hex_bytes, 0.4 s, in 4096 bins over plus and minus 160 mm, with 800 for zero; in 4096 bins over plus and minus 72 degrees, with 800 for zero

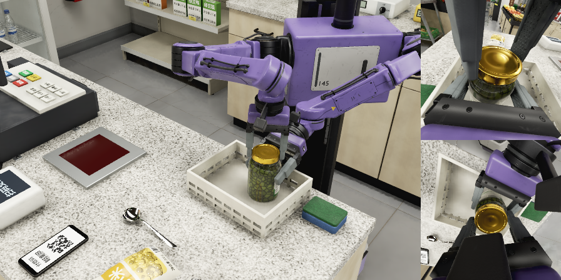R 134 670 932, 0 100 0, 99 0 -15, 70. L 133 732 932, -64 39 -66, -72 0 69, 83. Camera 815, 0 56 83, 100 1 0

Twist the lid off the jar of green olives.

7FF8028077FF8032D55BD80080080080080080038D
